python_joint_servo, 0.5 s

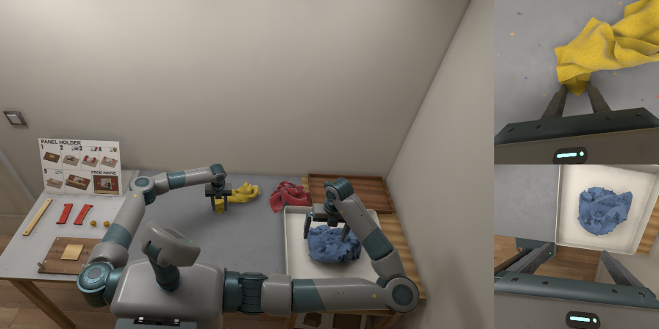R joints 35 95 0 125 -65 115 -141, 331 -504 313, 0 0 -100, 0 -100 0, 128. L joints 84 4 -95 69 -93 83 72, 666 -59 16, -1 0 -100, 11 -99 0, 48. Torso joints 655. Base. Camera -354 -232 1349, 71 2 -70, 5 -100 2
right.servo_j([0.604, 1.653, -0.001, 2.180, -1.138, 2.011, -2.459])
right.gripper.move(0.128)
left.servo_j([1.465, 0.062, -1.661, 1.198, -1.629, 1.443, 1.252])
left.gripper.move(0.048)
torso.move(0.655)
base.move(0.000, 0.000, 0.000)

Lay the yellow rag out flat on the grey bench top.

right.servo_j([0.598, 1.654, 0.003, 2.179, -1.139, 2.009, -2.461])
left.servo_j([1.456, 0.060, -1.666, 1.192, -1.636, 1.434, 1.248])
